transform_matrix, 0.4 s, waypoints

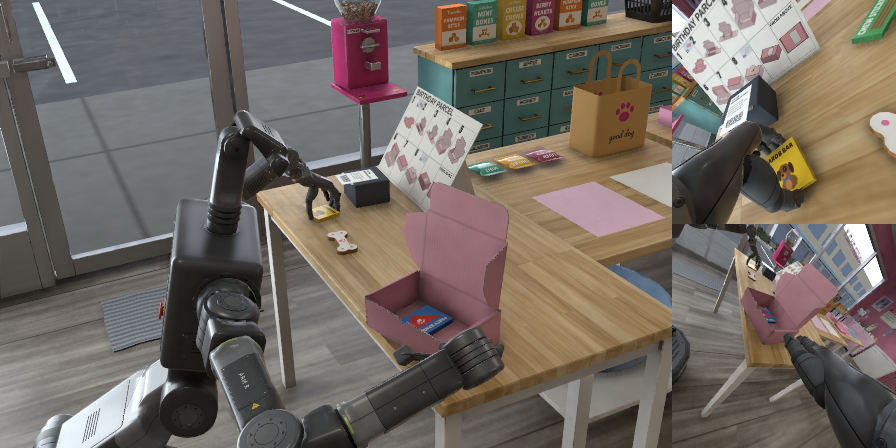R 466 -370 903, 6 16 -98, 34 92 18, 30, tips 55 104 74, 27 143 97, 5 153 102, -18 145 97, -40 123 85. L 345 648 777, 0 0 -100, -92 -39 0, 71, tips 16 -7 125, 21 -94 127, 4 -92 125, -13 -92 121, -28 -91 108. Base. Camera 152 -1347 1738, 10 89 -45, 99 -14 -5
right matrix: -0.938 0.342 0.063 0.466 0.348 0.923 0.164 -0.370 -0.002 0.176 -0.984 0.903; gripper: 0.030; thumb: 0.055 0.104 0.074; index: 0.027 0.143 0.097; middle: 0.005 0.153 0.102; ring: -0.018 0.145 0.097; little: -0.040 0.123 0.085
left matrix: 0.387 -0.922 -0.003 0.345 -0.922 -0.387 0.003 0.648 -0.004 0.001 -1.000 0.777; gripper: 0.071; thumb: 0.016 -0.007 0.125; index: 0.021 -0.094 0.127; middle: 0.004 -0.092 0.125; ring: -0.013 -0.092 0.121; little: -0.028 -0.091 0.108
base: 0.000 0.000 0.000

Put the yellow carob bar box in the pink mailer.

right matrix: -0.938 0.342 0.063 0.466 0.348 0.923 0.165 -0.370 -0.002 0.176 -0.984 0.903; middle: 0.005 0.154 0.101
left matrix: 0.387 -0.922 -0.001 0.331 -0.922 -0.387 0.003 0.623 -0.003 0.000 -1.000 0.874; gripper: 0.056; thumb: 0.014 -0.022 0.124; index: 0.021 -0.092 0.128; middle: 0.005 -0.081 0.124; ring: -0.012 -0.088 0.122
